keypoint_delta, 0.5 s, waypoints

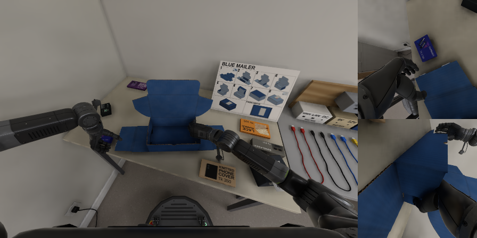R 91 564 416, -4 52 85, -100 -1 -4, 0, tips 15 41 123, 20 54 126, 4 53 125, -13 52 121, -28 48 109. L -322 549 311, 49 87 9, 85 -50 16, 63, tips 15 -8 124, 21 -86 125, 4 -85 125, -12 -86 121, -27 -89 109. Base. Head 0 49. Camera 1410, 0 76 65, 100 0 0

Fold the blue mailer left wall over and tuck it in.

R501506500501500500501500500t504525487i500484494m501491495r501496498 L502528500496502499504498501t500500501i500500500m500500500r500500500l500499500 B500500499 E500500
